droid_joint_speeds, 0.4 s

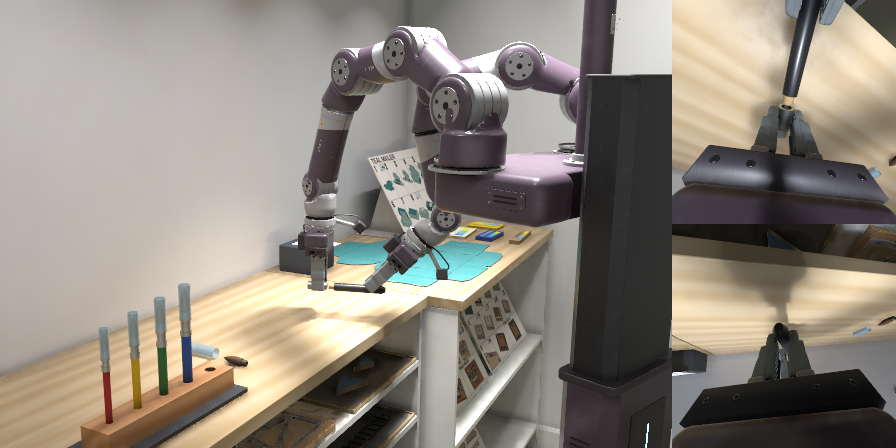R joints -40 65 27 100 0 -57 0, 394 93 943, 54 45 -71, -64 77 0, 16. L joints -3 57 31 71 -1 20 44, 486 169 937, 1 1 -100, -64 77 0, 20. Torso joints 924. Base. Camera -739 1174 1396, 74 -64 -20, -65 -76 0

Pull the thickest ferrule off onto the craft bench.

[0.00, 0.00, 0.00, 0.00, 0.00, 0.00, 0.00, 1.00, 0.04, 0.06, -0.05, -0.07, 0.01, 0.06, -0.05, 0.83, 0.000, 0.000, 0.000, 0.000]
